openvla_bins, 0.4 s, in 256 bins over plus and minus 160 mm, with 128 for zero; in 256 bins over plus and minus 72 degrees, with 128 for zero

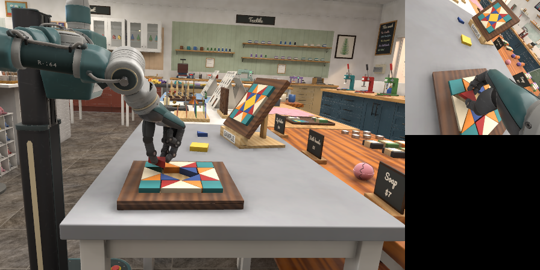R -99 52 668, -5 97 22, 63 -14 77, 17, tips 15 31 124, 24 63 125, 6 63 125, -10 42 56, -22 42 51. Base. Camera 261, 5 -97 -22

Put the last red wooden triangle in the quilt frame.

128 129 128 128 128 128 5 127 129 128 127 127 128 128 128 128 127 129 128 128 128 128 128 128 128
